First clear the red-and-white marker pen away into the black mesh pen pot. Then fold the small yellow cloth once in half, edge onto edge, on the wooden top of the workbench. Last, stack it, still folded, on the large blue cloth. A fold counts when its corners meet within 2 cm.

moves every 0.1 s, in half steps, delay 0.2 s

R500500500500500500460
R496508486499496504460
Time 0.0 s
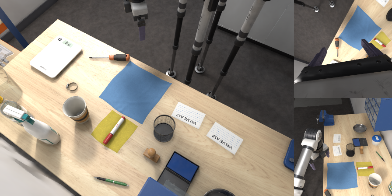C563 R490650399500600500521500402110e447623471

R487520464495490509460
R478538431488480515500
R467554401484470520460
R463564383482464526460
R461568376481462529469
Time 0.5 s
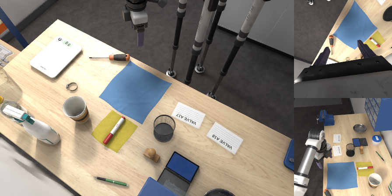C563 R486656386491599493533497406073e447626464

R460568373479460531500
R460568373477460528500
R460568373477460528500
R462570372479460529500
R465576382479462529500
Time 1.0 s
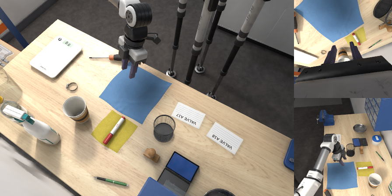C563 R477673355474592472563494423042e449634451

R468588393481466525500
R473590420484472520500
R482582449489482513500e499552485
R490560473493490508500e498538493
R496538488494494504500e499524497
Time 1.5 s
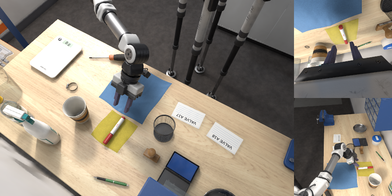C563 R470694332467582453582499442042e451645443

R498520495e497514503
R498508499
R498504499500500500500
R500504500
hold
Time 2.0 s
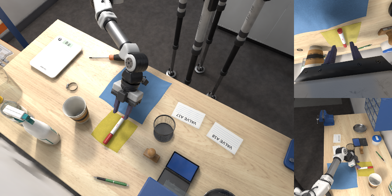C563 R469699331467580450583500445042e450649442

hold
R498502499500500500494
R494516494
R490532486
R489544483500500500504
R490544486
R494540492
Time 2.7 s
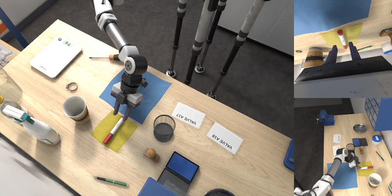C563 R468704329467580450583500445036e451652441

R496532494
R499518497
hold
R500500500
hold
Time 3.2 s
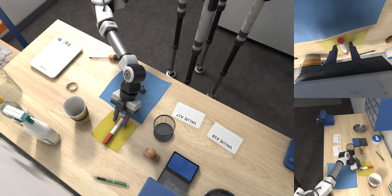C563 R466711327467580450583500445036e451655440

hold
hold
hold
R500500500500500500464
hold
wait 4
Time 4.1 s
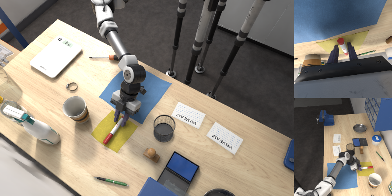C563 R466711327467580450583500445016e451655440

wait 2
R502476501501504496500
R504446501501510490500
R513408498505520480500
R525390494506530470500e521458471
R550388486508540460500e534464451
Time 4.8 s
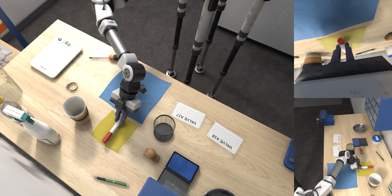C563 R467705327468582452581497441015e452650439

R569400480510548453500e547470438
R581412474512552449500e559468429
R584420472512554449500
R584422472510552448500
R584424472510552448500
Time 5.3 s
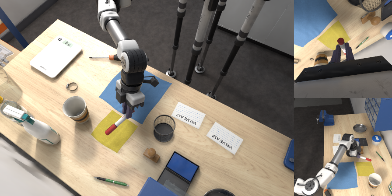C563 R482679323486594468547478415015e464642424

R584428472510552448500
R584438472512554449500
R579452475511554451500
R574468477509552450500
R566484481510552448500
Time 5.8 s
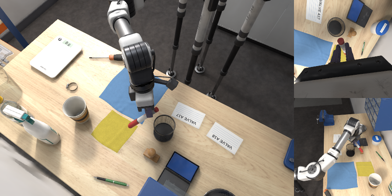C563 R503661316517596477493478403015e479637413

R558496485509550450500
R548502489508542458500
R534502493506530470500
R518502496503516484500
R507500498
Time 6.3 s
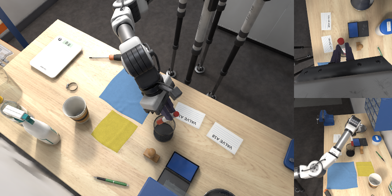C563 R518659312543586472449497414015e478643412

hold
hold
R497520501
R497542501
R495566502
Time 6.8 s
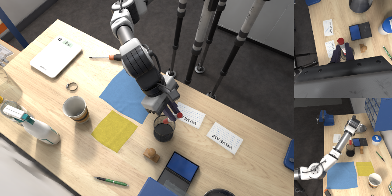C563 R519660312545584470445500416015e477644412

R494574504
R492578504
R494572504
R492564506
R494556506e490544511
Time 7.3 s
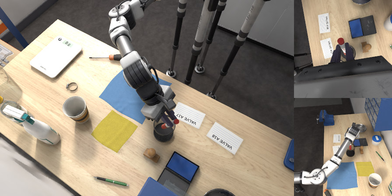C563 R518677313545584470445500416015e472655415

R492548506e490534509
R494538504e493526508
R495524502
hold
hold
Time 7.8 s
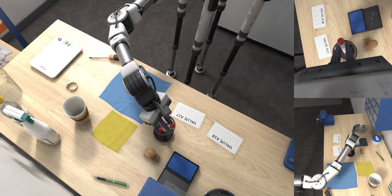C563 R516688314546584470445500416015e470662417

R500502500500500500519
hold
hold
hold
hold
hold
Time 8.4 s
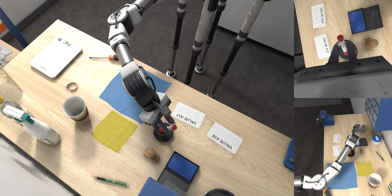C563 R516689314546584470445500416034e470663417

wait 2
R497486501
R494462504
R476436513502502505500
R451418525509502512500
R417432537517502523500
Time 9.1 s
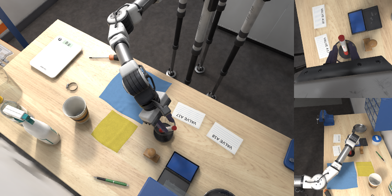C563 R516684315546584470445500416034e470659417

R385470549525502536500
R367514553531502545500
R366544555533504545500
R383572548527504539500
R408600538520502528500
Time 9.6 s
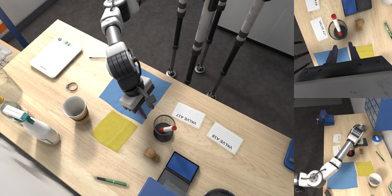C563 R491675325521597486443500418034e468644420

R436608526515500518500
R458594517509500512500
R475566510504500508500
R487540506
R495520502501500503500
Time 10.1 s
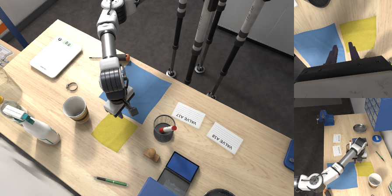C563 R472698332502600499442500419034e464651423

R497510501
hold
R498502499
hold
hold
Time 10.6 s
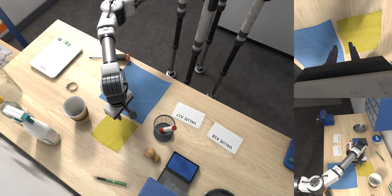C563 R471702333500600500442500419034e464653423

hold
R500518500500500500492
R499536497
R497550497
R495548496
